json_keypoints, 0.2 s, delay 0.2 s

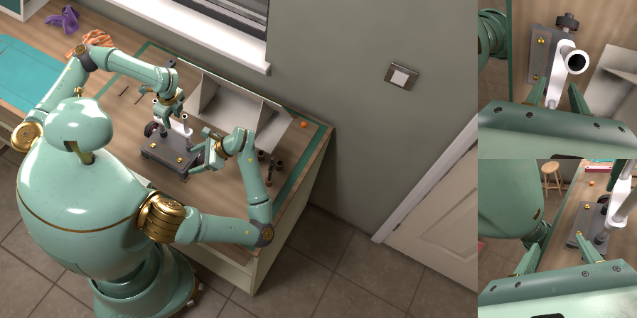R 344 -148 991, -38 66 -65, 87 50 0, 70. L 431 0 1009, -2 0 -100, 100 1 -2, 44. Base. Camera -167 -631 2248, 41 25 -88, 52 -85 0
{"right": {"points": [390.4, -226.9, 1068.2, 305.4, -170.3, 990.8, 383.4, -125.2, 990.6]}, "left": {"points": [433.9, 0.0, 1128.7, 463.4, 0.7, 1008.1, 399.5, 0.3, 1009.4]}, "base": [0.0, 0.0, 0.000]}

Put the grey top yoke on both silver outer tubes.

{"right": {"points": [390.2, -226.9, 1068.3, 305.2, -170.3, 990.8, 383.2, -125.2, 990.6]}, "left": {"points": [434.7, 1.7, 1200.2, 464.1, 2.4, 1079.5, 400.2, 2.0, 1080.9]}, "base": [0.0, -0.1, 0.000]}
